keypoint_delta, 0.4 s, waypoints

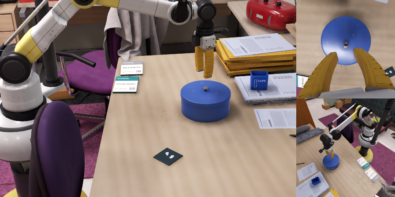R 188 836 1676, 0 100 0, 36 0 -93, 46. Camera 1007, -2 49 87, 100 3 0

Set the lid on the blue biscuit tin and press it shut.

R471453496502499497499499505
